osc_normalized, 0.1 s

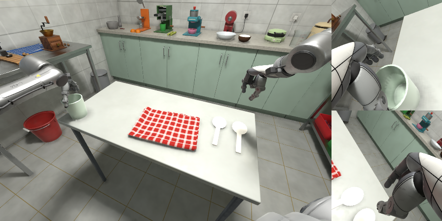R 469 -520 222, 8 -2 -100, 98 -20 8, 18, tips 15 27 134, 17 75 135, 7 47 80, -11 43 71. L 883 193 118, 0 0 -100, -99 14 0, 104, tips 7 25 126, 25 -127 126, 7 -128 126, -11 -129 122. Head -21 39. Camera 135 -33 533, 72 -28 -63, -36 -93 0

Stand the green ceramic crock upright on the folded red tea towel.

[0.000, 0.000, 0.000, 0.000, 0.000, 0.000, 0.65, 0.000, 0.000, 0.000, 0.000, 0.000, 0.000, 0.000, 0.000, 0.000, 0.000, 0.000, 0.000, 0.000, 0.002, -0.064, 0.000, 0.000, 0.000, -1.00, 0.000, 0.000, 0.000, 0.000, 0.000, 0.000, 0.000, 0.000, 0.000, 0.000, 0.000, 0.000, 0.000, 0.000]
